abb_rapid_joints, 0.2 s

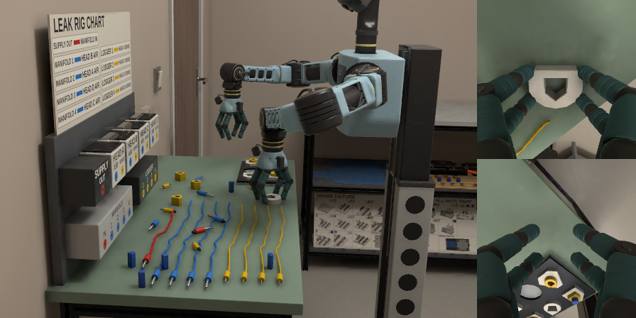R joints 70 58 -70 105 -99 96 0, 468 -261 94, 0 0 -100, -71 -70 0, 34, tips 19 -25 131, 19 25 131, -19 25 131, -19 -25 131. L joints 83 64 -105 137 -108 78 -68, 318 192 19, 0 0 -100, -80 -60 0, 44, tips 18 29 131, 19 -31 131, -19 -32 131, -19 30 131. Torso joints 710. Base. Camera 307 1785 542, 6 -97 -25, -100 -7 2
T_ROB_R: MoveAbsJ [70.0,58.0,-69.7,105.2,-99.5,95.5,0.4], vmax, fine, tool0;
T_ROB_R: g_MoveTo 34.4;
T_ROB_R: Set_thumb [18.6,-25.2,131.1];
T_ROB_R: Set_index [18.6,25.4,131.4];
T_ROB_R: Set_middle [-18.6,24.7,131.0];
T_ROB_R: Set_ring [-18.6,-24.8,131.1];
T_ROB_L: MoveAbsJ [83.2,64.0,-105.3,136.7,-108.1,77.6,-68.0], vmax, fine, tool0;
T_ROB_L: g_MoveTo 44.2;
T_ROB_L: Set_thumb [18.5,29.4,130.8];
T_ROB_L: Set_index [18.6,-31.0,130.9];
T_ROB_L: Set_middle [-18.6,-31.8,131.0];
T_ROB_L: Set_ring [-18.6,30.4,130.8];
Set_torso [709.9];
Set_base [0.0,0.0,0.0];

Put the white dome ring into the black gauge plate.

T_ROB_R: MoveAbsJ [70.0,58.1,-69.7,105.2,-99.4,95.6,0.4], vmax, fine, tool0;
T_ROB_R: g_MoveTo 34.1;
T_ROB_R: Set_thumb [18.5,-25.0,131.1];
T_ROB_R: Set_index [18.6,25.7,131.4];
T_ROB_R: Set_middle [-18.6,24.6,130.9];
T_ROB_R: Set_ring [-18.6,-24.5,131.0];
T_ROB_L: MoveAbsJ [86.7,63.3,-104.6,137.7,-104.3,79.3,-66.6], vmax, fine, tool0;
T_ROB_L: g_MoveTo 28.6;
T_ROB_L: Set_thumb [18.4,15.0,126.9];
T_ROB_L: Set_index [18.6,-8.6,125.0];
T_ROB_L: Set_middle [-18.6,-9.4,125.2];
T_ROB_L: Set_ring [-18.6,8.9,125.0];
Set_base [-0.1,-0.1,0.0];
